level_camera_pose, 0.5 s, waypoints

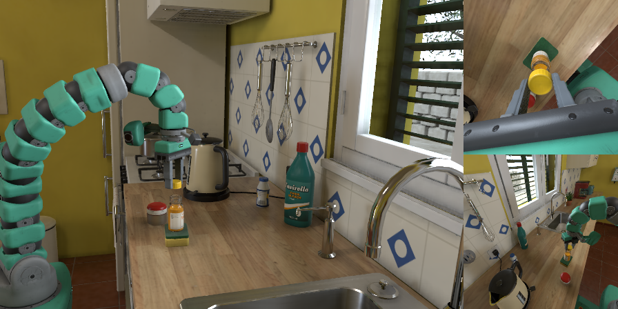R -153 325 1084, 1 100 -1, -45 -1 -89, 38. Camera 496, 1 22 98, 100 -3 0
R462581521501600499455499411038

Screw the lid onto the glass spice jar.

R463584520501600499455500411000
